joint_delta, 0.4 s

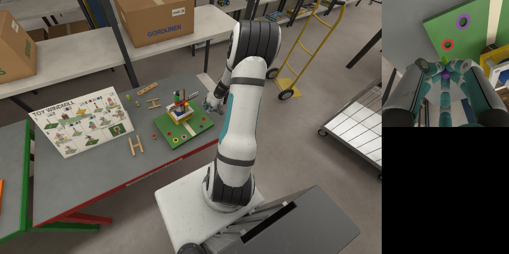R joints 35 36 112 33 30 -88, 526 -242 126, 25 16 -95, 88 38 30, 13, tips 0 -15 146, 15 -5 146, 9 11 146, -8 11 147, -13 -4 146. Torso joints 734. Base. Camera 5 152 888, 49 -25 -83, -46 -89 0

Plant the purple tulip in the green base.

R472460621590443279488t500509495i487503493m495490494r506490494l511502494 B500500500
